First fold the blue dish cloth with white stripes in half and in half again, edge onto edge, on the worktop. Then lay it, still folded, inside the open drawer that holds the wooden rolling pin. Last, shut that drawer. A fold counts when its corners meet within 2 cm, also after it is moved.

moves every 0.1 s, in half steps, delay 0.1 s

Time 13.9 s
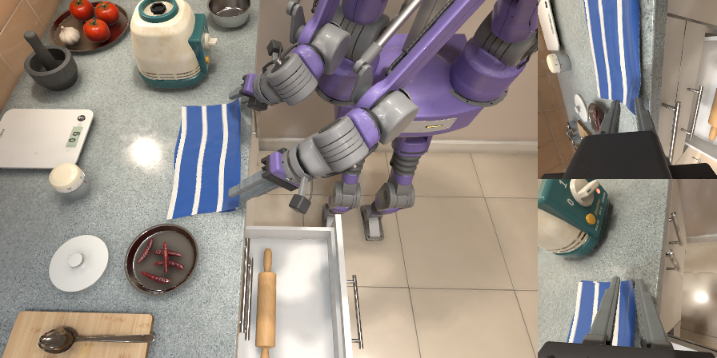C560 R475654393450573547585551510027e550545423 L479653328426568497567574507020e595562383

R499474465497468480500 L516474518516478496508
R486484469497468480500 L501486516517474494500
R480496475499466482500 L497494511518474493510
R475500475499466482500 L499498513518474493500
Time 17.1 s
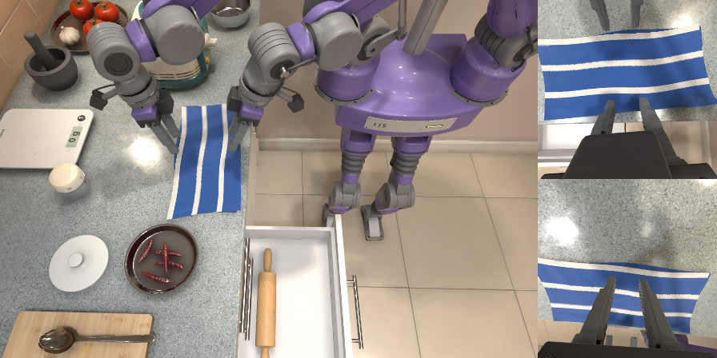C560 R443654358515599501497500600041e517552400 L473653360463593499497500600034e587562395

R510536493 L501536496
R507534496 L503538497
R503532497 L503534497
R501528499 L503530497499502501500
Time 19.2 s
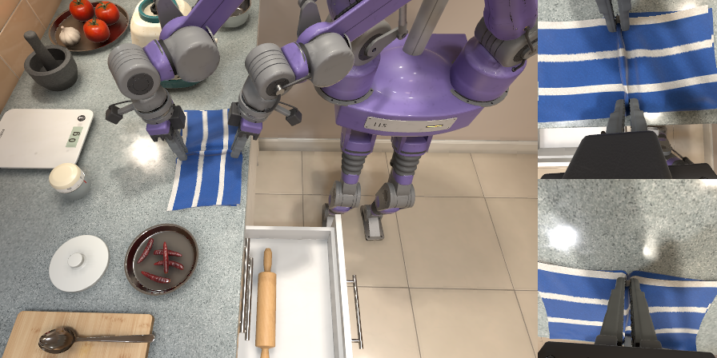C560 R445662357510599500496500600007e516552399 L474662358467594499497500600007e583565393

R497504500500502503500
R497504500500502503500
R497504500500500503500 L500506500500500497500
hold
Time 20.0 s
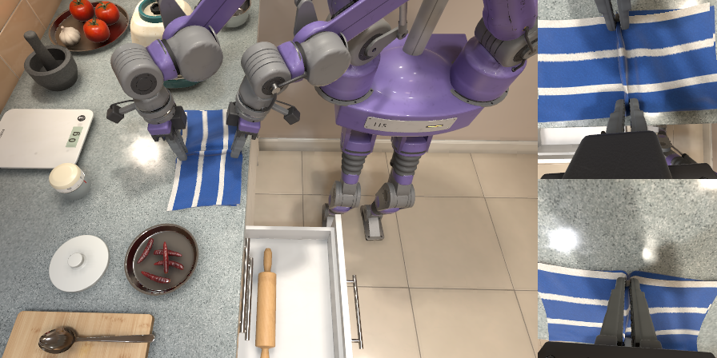C560 R445662357510599500497500600012e516552398 L474662359469595499497500600007e582566393

R497496506501500487500
R499496507
R500500506
R500504503
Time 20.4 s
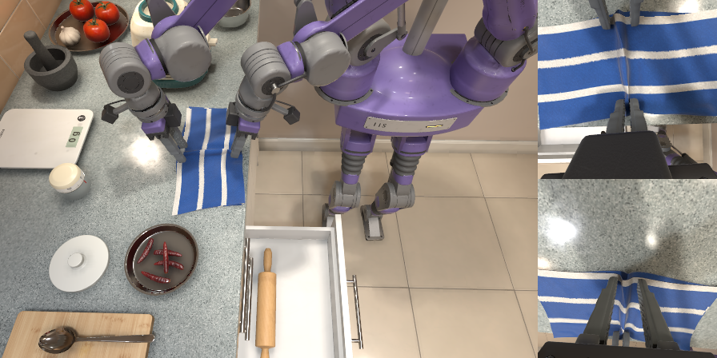C560 R445661358516599501497500600028e514553398 L474662359469595499497500600007e582566393

R499510501
R500514500500500500491
hold
R500510500500500503490
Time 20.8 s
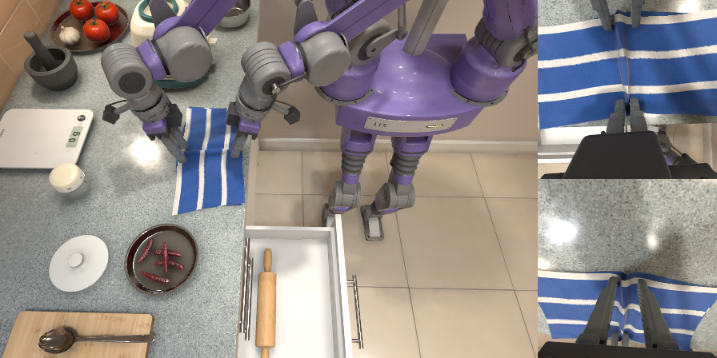C560 R445662358516599501497500600020e514553398 L474662359469595499497500600007e582566393

R497508500500500503490
R499506499500500503491
R499504499500500503495
R499504499500500503495
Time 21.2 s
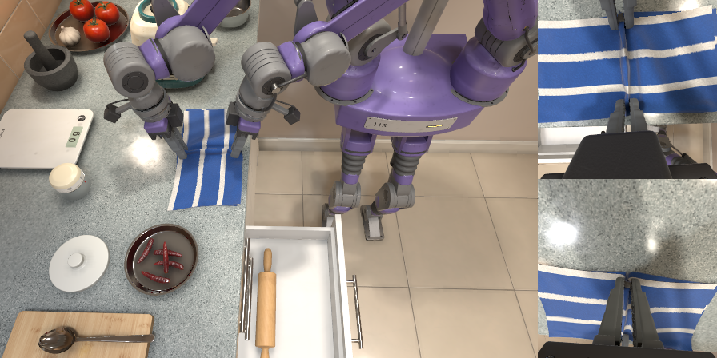C560 R445662358513599500497500600004e515553398 L474662359469595499497500600007e582566393

R497504500500500503500
R497504500500500503500
R497504500500500503500
R497504500501500504490
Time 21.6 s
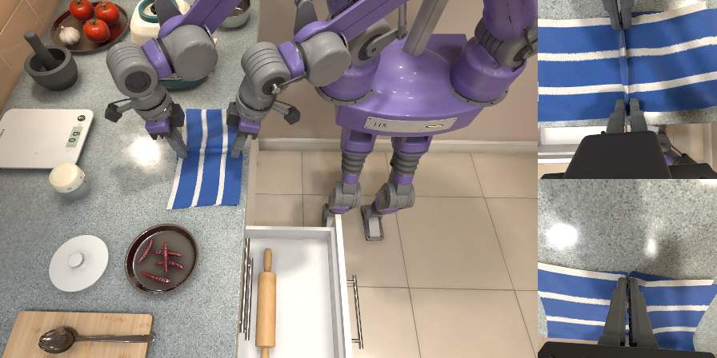C560 R445662358512599500497500600004e516552399 L474662359469595499497500600007e582566393

hold
hold
hold
R497488500 L497490500
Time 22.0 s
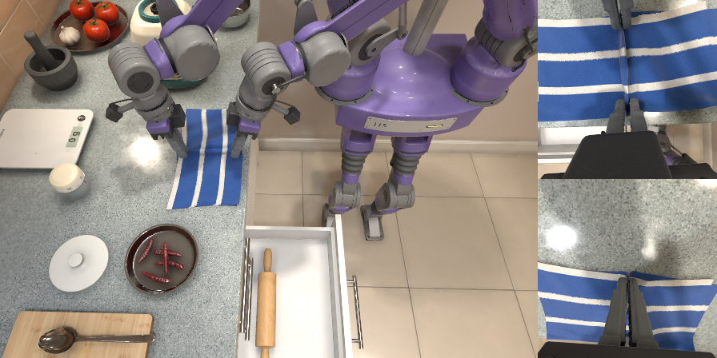C560 R445662358511599501497499600003e516552399 L474662359469595499497500600007e582566393

R497472500 L497472500
R500452500 L500452500
R501444501 L501444501
R501462501 L501460501
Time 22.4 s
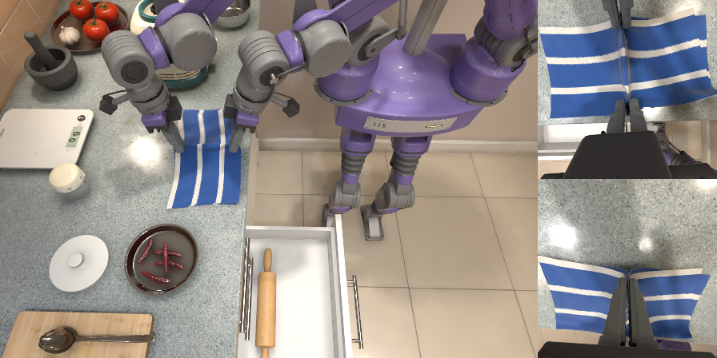C560 R445653358510599501497499600003e521550401 L473653359470595499497500600007e584563394

R500488500
hold
hold
hold
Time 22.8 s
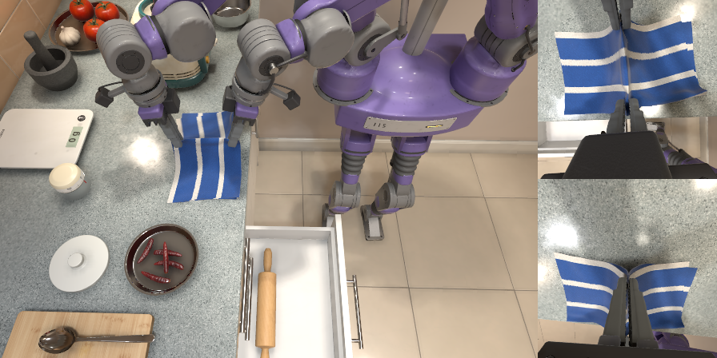C560 R444652358510599501497499600003e521550402 L473652359470595499497500600007e585563394

R500478511504500499500 L501478513506500503500
R499454524511502497500 L500456525513500504500
R499434535518502499500 L500434537518500504500
R500422540523500497500 L500422542523500506500
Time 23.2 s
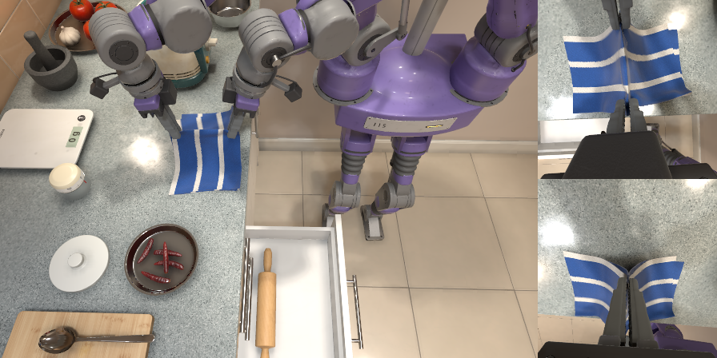C560 R444643362512599508497492600003e523549403 L473643363468594506497492600007e588561395

R500416542524500496500 L500416545524498507500
R499420541524500496500 L499418544523498508500
R497430537521500496500 L497430540518500507500
R499444530517500497500 L499444533516500504500
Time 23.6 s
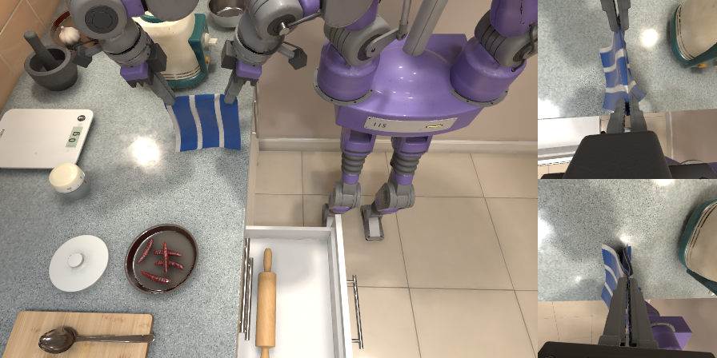C560 R444626371515596524497476597003e525548404 L473626372463591520497477597007e593557397

R500468517 L499468518
R500490506 L500490506504500501500
hold
hold
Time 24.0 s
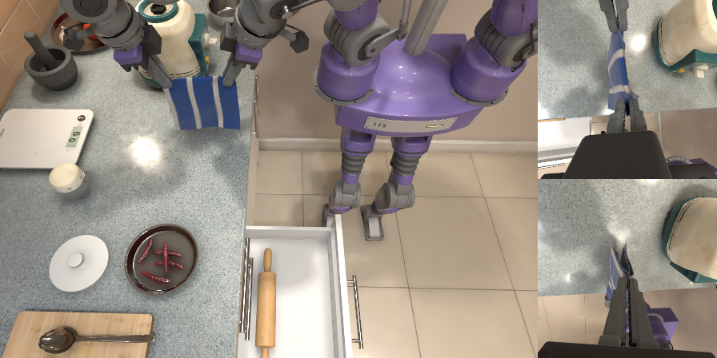C560 R444622373515595528497473596003e526548404 L473622375462589524497473596007e593557398

hold
hold
hold
hold
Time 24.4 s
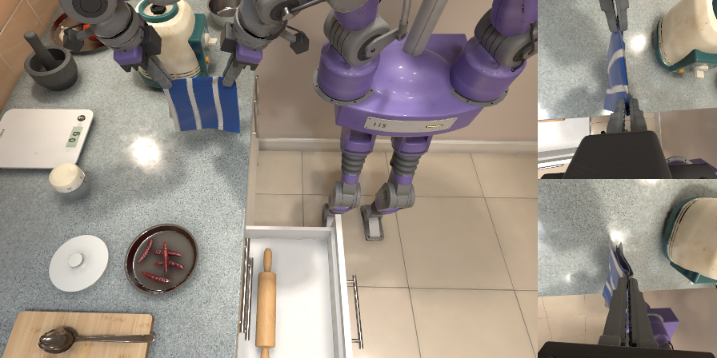C560 R444622373515595527497473596003e526548404 L473622375462589524497473596007e593557397

hold
hold
hold
hold
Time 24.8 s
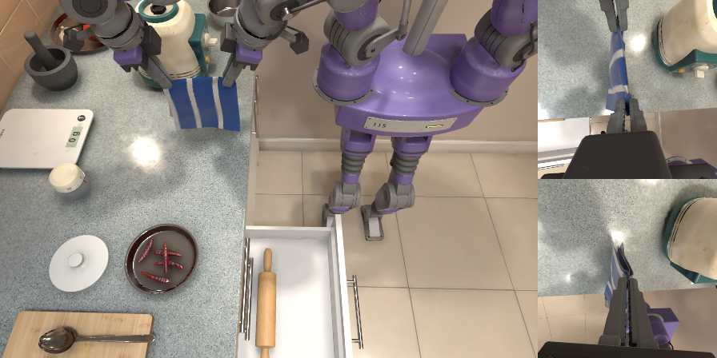C560 R444622373515595527497473596003e526548404 L473622375462589524497473596007e593557397

hold
hold
hold
hold
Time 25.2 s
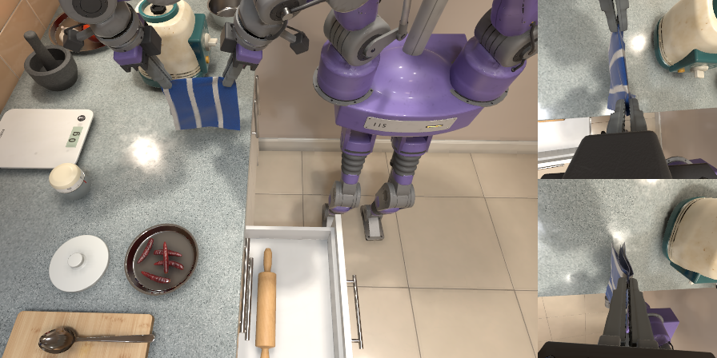C560 R444622373515595527497473596003e526548404 L473622375462589524497473596007e593557397

hold
hold
hold
hold
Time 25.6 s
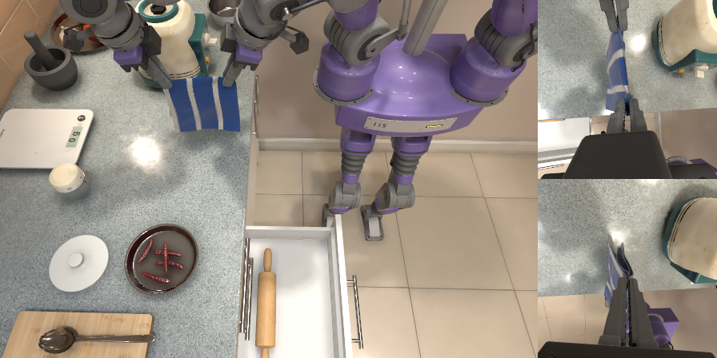C560 R444622373515595527497473596003e526548404 L473622375462589524497473596007e593557397

hold
hold
hold
hold
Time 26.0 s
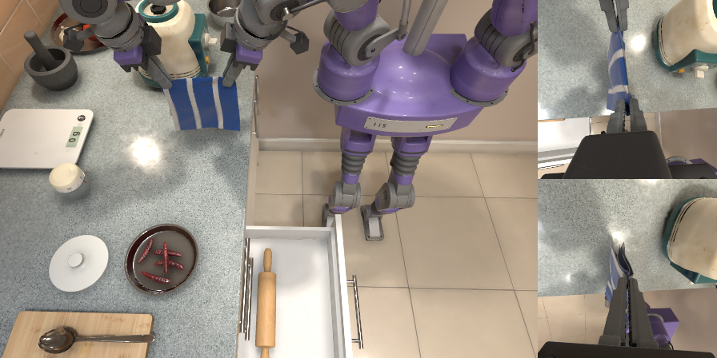C560 R444622373515595527497473596003e526548404 L473622375462589524497473596007e593557397

hold
hold
hold
hold
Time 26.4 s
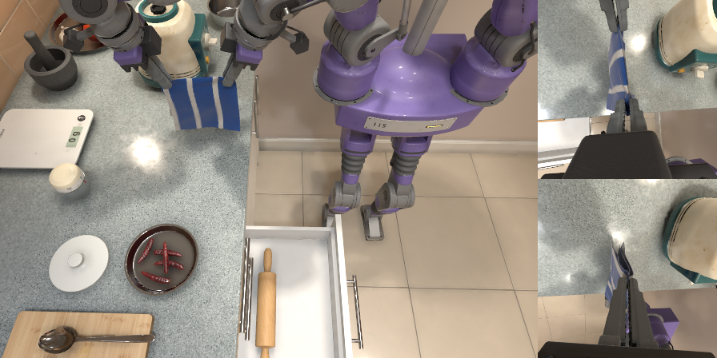C560 R444622373515595527497473596003e526548404 L473622375462589524497473596007e593557397

hold
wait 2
R500504497503500500500 L500502497
R500522480506500503500 L501522479504500501500
R501544459508498506500 L501542459508498503500
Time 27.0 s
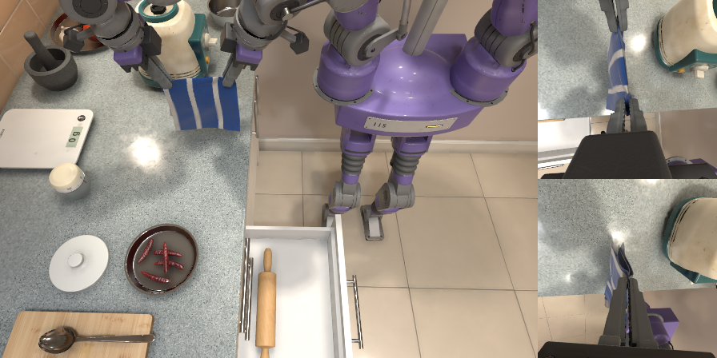C560 R444623372515595528497472596003e525549403 L473623374462589525497472596007e593557397

R499554445513496510500 L501552445514498503500
R494554441514494511500 L503552441517498503500
R493554439517494511500 L503554438518498504500
R494554438518494513500 L503556438520498506500
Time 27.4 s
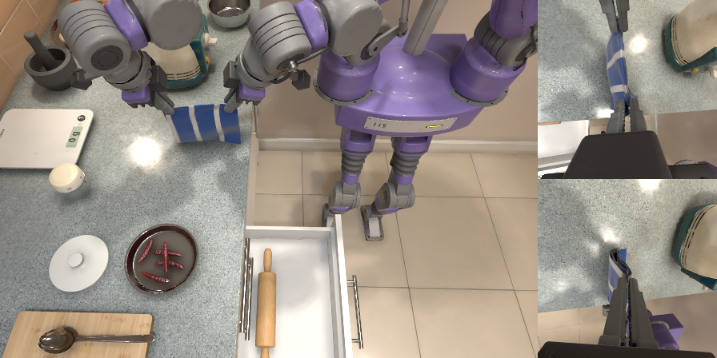C560 R444634361508592538496463593003e519552395 L473634363459585533497462593007e589563389

R492556435520494514500 L503556435520498506500
R492556435520492517500 L504554434521498504500
R492552438520492517500 L504550436521498504490
R494546443520494514500 L503546441521498504500
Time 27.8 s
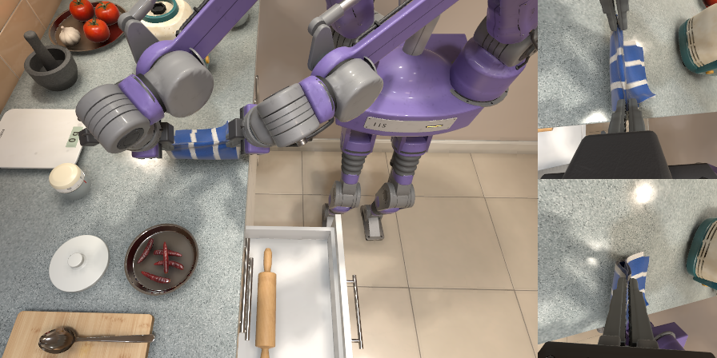C560 R442646348496586551496449586003e513560383 L474645349455577545497448586004e583573378

R494540449513496510500 L504542448514500503500
R494534452506498506500 L504536451
R496528453 L503528455501500499500
R497524458500500500517 L504524456501500499518
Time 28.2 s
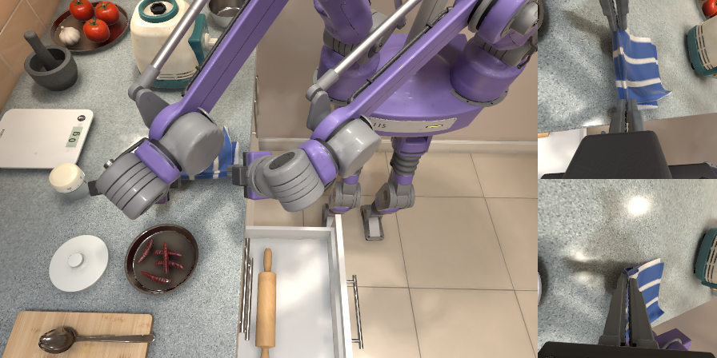C560 R442654336490581557498442582003e510568373 L474654338452572551498441581002e580583370

R497514475 L504514473
L504506490499500499500
hold
L500498503
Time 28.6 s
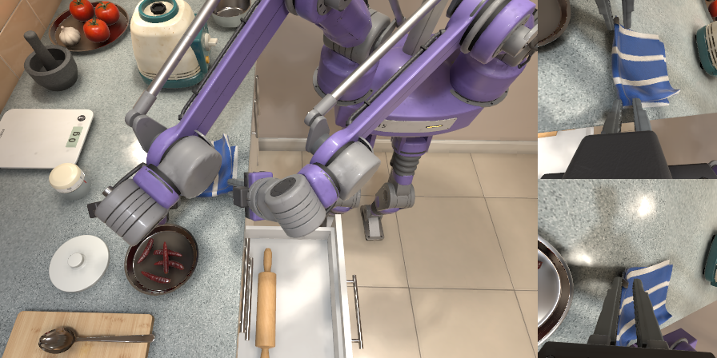C560 R442657332490581557497442582020e509570371 L474657333453572551498441581020e579586368

R500500500
hold
hold
hold
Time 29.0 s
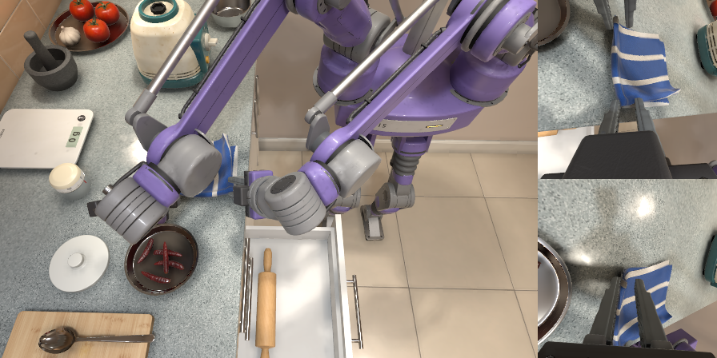C560 R442657332490581557497442582020e509570371 L474656333453572551498441581020e579586368

R501476490500500500504 L510478490500500500504
R503456480497500500509 L517460480499500499509
R503460483490500496500 L516464484490502496500
R501478493482502490504 L506480497480502492507
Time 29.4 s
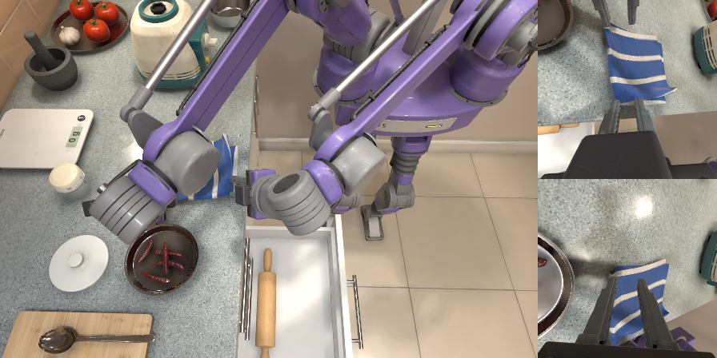C560 R442651329490582556497444583029e510569372 L477651330454573550497442582029e581584368

R499492501473504487500 L499492504473502487500
R499498504469504486503 L494498506469504486504
R500500503469504486500 L496502504467504484500
R500502503470504484504 L494502506467504484504
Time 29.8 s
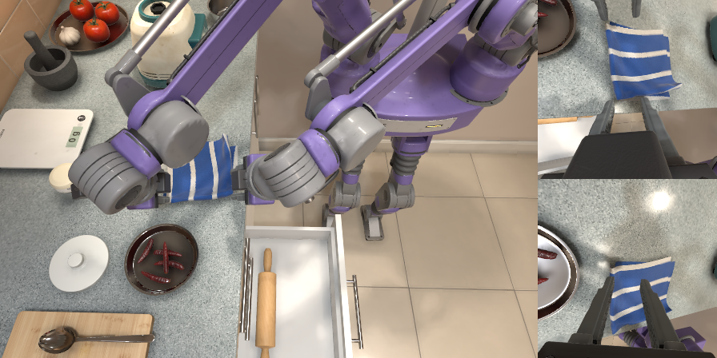C560 R442650329500592539495461592036e510564379 L476650331462585535495460592037e580579374

R499502507469504483500 L493504507469504486500
R497502508467504484504 L493504507467504487503
R497502508469504486500 L493502507466502486500
R499502507472504486500 L493500507469502486500
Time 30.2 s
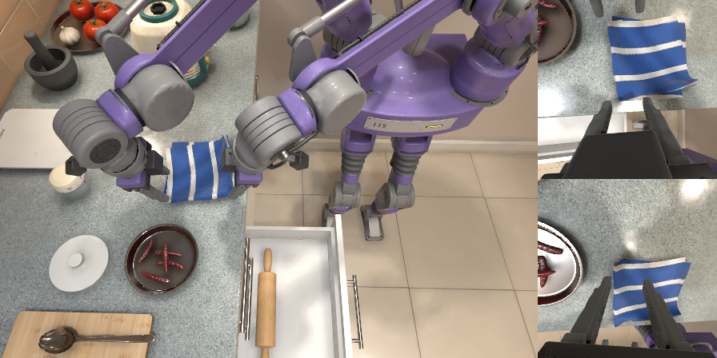C560 R442650331512598517494483598044e510560386 L475650332472595515495483598044e579575380

R499500504482502490500 L496500504482502493500
hold
R501500499 L500500497499500499500
hold
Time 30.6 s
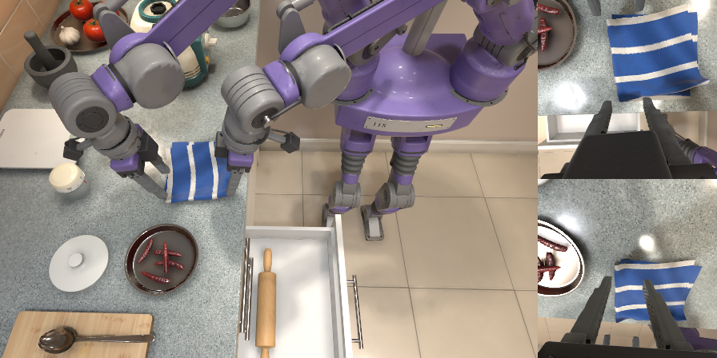C560 R441650332517598506495495600044e509559388 L474650333476597504495495600044e578575382

hold
R499508524497496500495 L494512500
R499514547497494500489 L489522494
R497516562496492501500 L484526493503498500500
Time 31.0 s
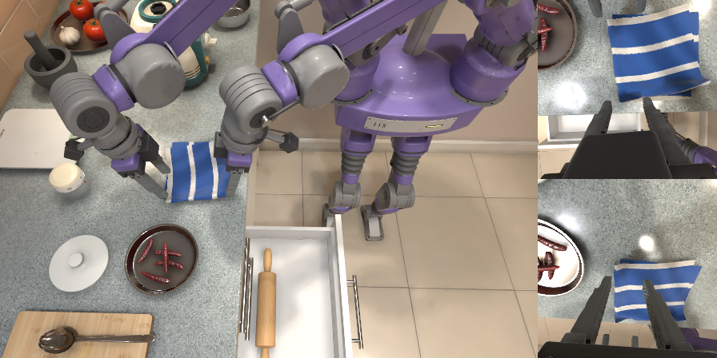C560 R442651335517598505493496600034e510558390 L473652333477597503495495600044e576577382

R497516565496492501494 L484528493
R499516566496492501500 L489528494
R499518564496492501497 L494526497
R497522551497492500500 L496524499
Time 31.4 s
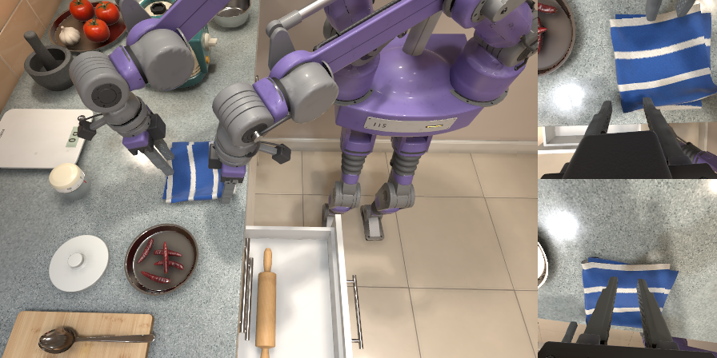C560 R441655348516599503488499599024e513554396 L471658332477597505494494600044e574581380

R499526535 L497522500
R499532518500498500500 L499520499
R499532507 L500516500
R499520501 L500510500
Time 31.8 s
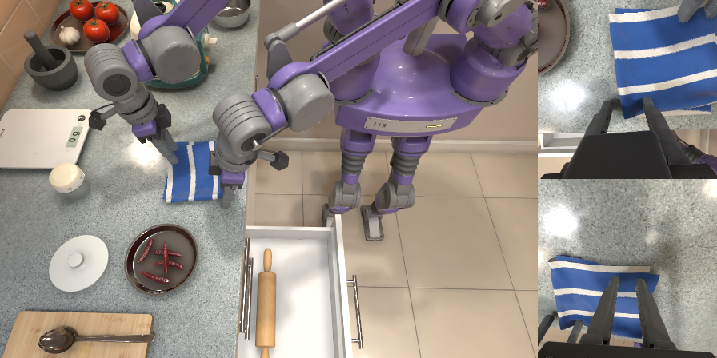C560 R441661355516599502485500599024e511555396 L470662331477597504494494600044e573582380

hold
hold
hold
R500504500500500503490
R500506500500500503490
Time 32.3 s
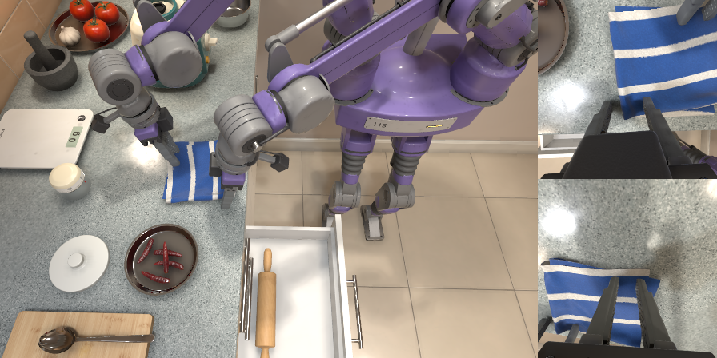C560 R441662355516599502485500599024e511555396 L470662331477597504494494600044e573582380

R500506500500500503490
R499506499500500503493
hold
R500504500500500503493
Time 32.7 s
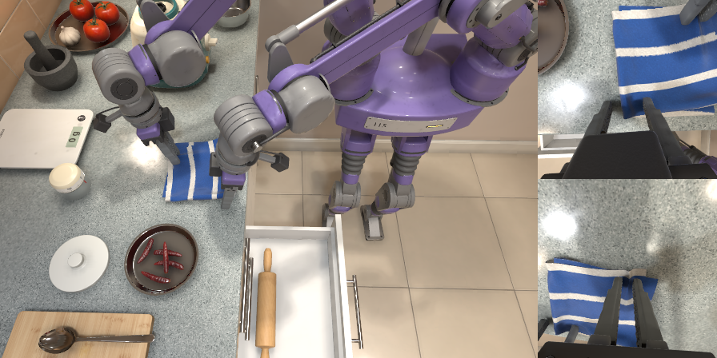C560 R441662355513599502484500599011e512554396 L470662331477597504495494600044e573582380

R500504500500500503495
R500504500500500503500
R499504499
R499504499500500503500
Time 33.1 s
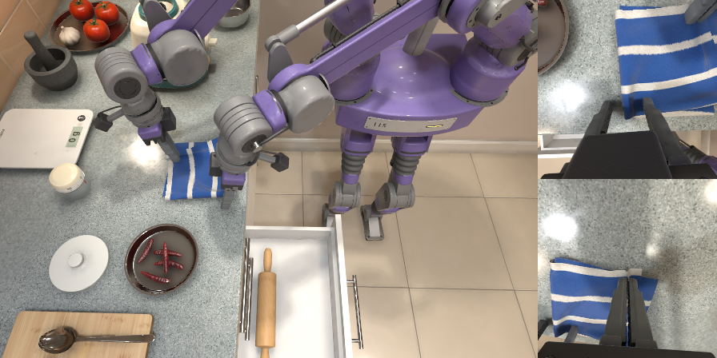C560 R441662355511599501484501599002e513554397 L470662331477597504494494600044e573582380

hold
hold
hold
R500496500500502500500
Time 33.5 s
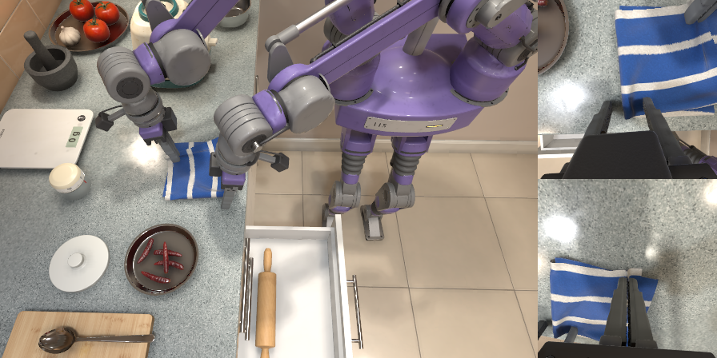C560 R441662355510599501484501599002e514554397 L470662331477597504494494600044e573582380

R504490501500506500500
R510490504501514499500
R516496507501518499500
R513506507500514500500
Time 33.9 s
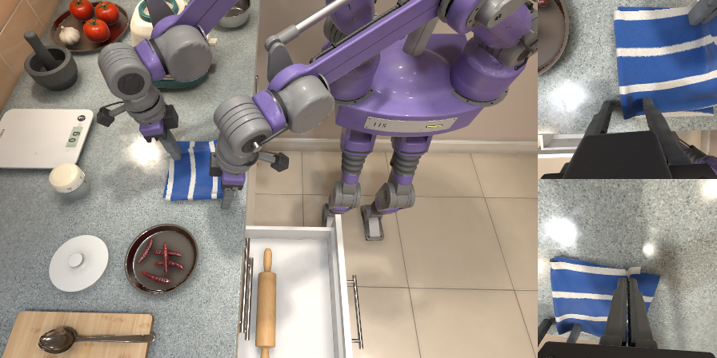C560 R442660356511599501491500600002e515553398 L470662331477597504494494600044e573582380

R507514504500508500510
R501512504500504500500
R500506506500502500516
R500504508
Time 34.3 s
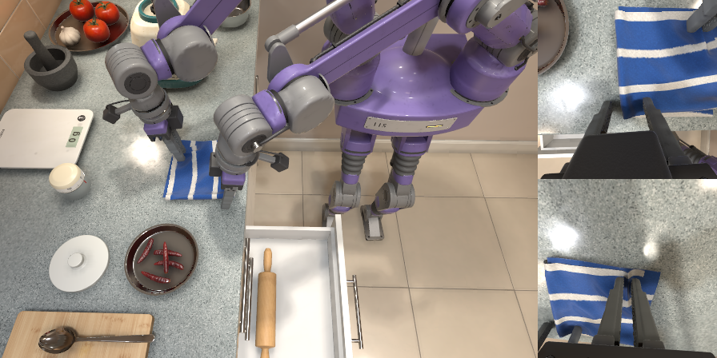C560 R444662357510599500496500600017e516552398 L470662331477597504494494600044e573582380

R499504510500500500508
R499504510
R499504507
R500504506
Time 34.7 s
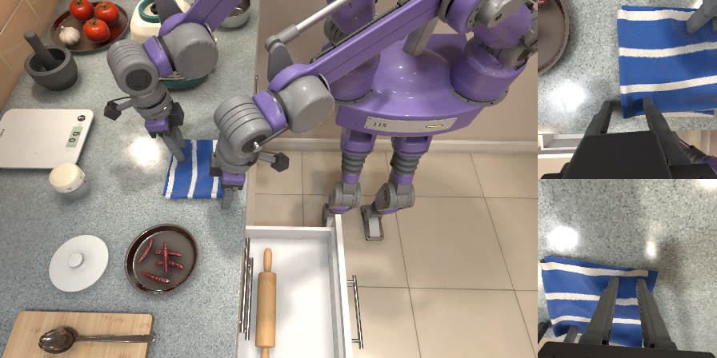C560 R444662359510599500497501600025e516552399 L470662331477597504494494600044e573582380

R499500504
R499480501
R500462492501500499507
R501460467503500497500
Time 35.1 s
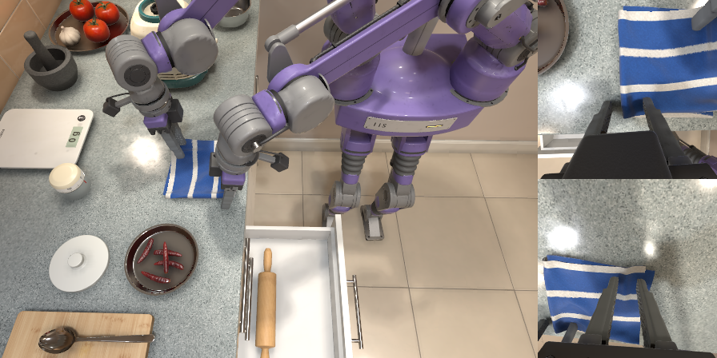C560 R444658359511599500497500600026e518551400 L470662331477597504494494600044e573582380

R501470442504498496512
R499484422504498496500
R499492411506498494505
R500494412504498493500
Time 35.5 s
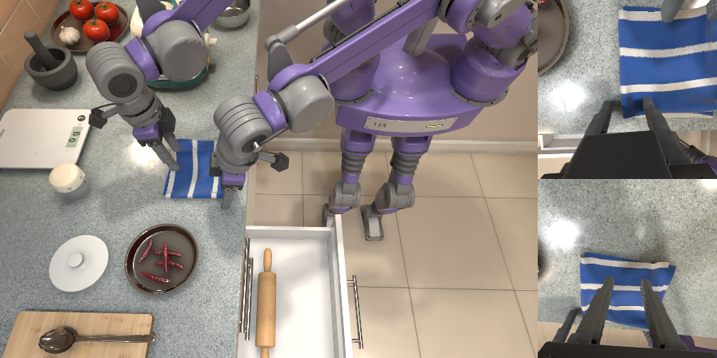C560 R444653344514599504496497600043e515554394 L470662331477597504494494600044e573582380

R501496422503498494500
R501498442501498496500
R501498462
R500498480
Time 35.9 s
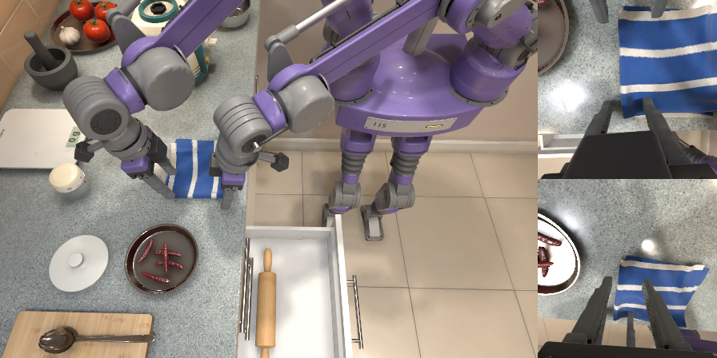C560 R444652331517598506494495600043e510559388 L470662331477597504494494600044e573582380

R499500493500500500500
hold
hold
R501516501500502500500
